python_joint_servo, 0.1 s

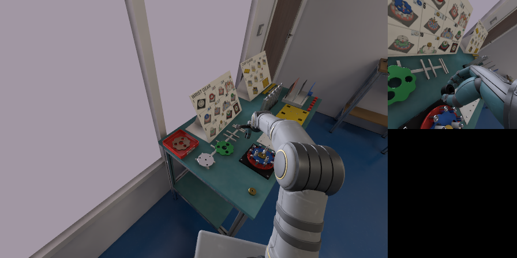R joints -2 30 0 89 -9 25 14, 616 19 926, 0 0 -100, 100 -8 0, 21, tips 13 23 104, 19 57 105, 5 58 105. Torso joints 503. Base. Camera 21 176 1481, 72 15 -68, 20 -98 0
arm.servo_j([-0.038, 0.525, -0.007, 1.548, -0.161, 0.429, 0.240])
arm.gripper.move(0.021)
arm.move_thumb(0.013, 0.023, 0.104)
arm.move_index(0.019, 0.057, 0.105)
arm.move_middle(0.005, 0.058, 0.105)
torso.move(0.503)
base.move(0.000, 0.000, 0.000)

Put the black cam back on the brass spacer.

arm.servo_j([0.307, 0.410, 0.227, 1.693, 0.018, 0.414, -0.182])
arm.gripper.move(0.007)
arm.move_thumb(0.014, 0.035, 0.101)
arm.move_index(0.019, 0.052, 0.103)
arm.move_middle(0.005, 0.051, 0.103)
